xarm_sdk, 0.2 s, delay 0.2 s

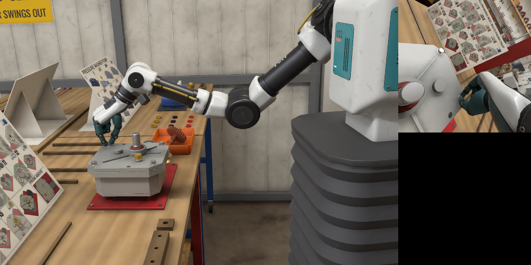R 618 -381 1018, 8 -22 -97, 95 31 0, 0, tips 13 39 123, 17 57 126, 7 44 67, -9 40 60, -21 39 54. Base. Camera 444 833 1442, -8 -94 -32, -99 10 -4
arm.set_servo_cartesian([617.6, -381.2, 1017.8, 179.8, 13.4, 108.2])
arm.set_gripper_position(0)
arm.move_thumb(13.2, 38.7, 123.4)
arm.move_index(16.6, 56.9, 125.7)
arm.move_middle(6.6, 43.7, 67.2)
arm.move_ring(-9.5, 40.3, 59.6)
arm.move_little(-20.9, 39.3, 54.2)
base.move(0.0, 0.0, 0.0)

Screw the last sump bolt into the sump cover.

arm.set_servo_cartesian([617.6, -383.3, 1016.9, 179.6, -5.5, 57.9])
arm.move_thumb(18.7, 53.2, 118.3)
arm.move_index(19.3, 41.0, 119.1)
arm.move_middle(6.7, 44.8, 63.3)
arm.move_ring(-10.4, 41.6, 56.2)
arm.move_little(-21.1, 41.1, 50.8)
base.move(-0.1, -0.1, 0.0)
